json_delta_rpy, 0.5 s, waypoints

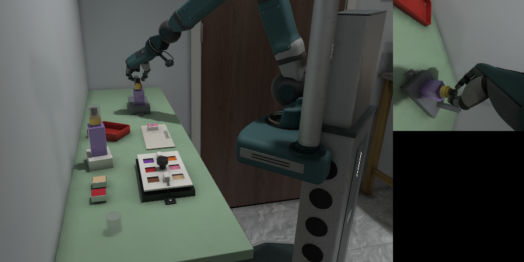R 630 61 932, 42 -41 -81, 70 72 0, 12, tips 17 29 124, 15 67 125, 6 45 64. Camera -290 989 1218, 54 -76 -36, -82 -57 0

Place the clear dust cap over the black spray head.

{"arm": {"position": {"x": -5.5, "y": 6.3, "z": 6.2}, "rotation": {"roll": 0.0, "pitch": 0.0, "yaw": 0.5}, "grip": 0.34, "thumb": {"thumb_x": -2.5, "thumb_y": -15.3, "thumb_z": 0.0}, "index": {"index_x": -0.5, "index_y": 13.8, "index_z": 0.0}, "middle": {"middle_x": 0.0, "middle_y": -1.5, "middle_z": 9.6}}}
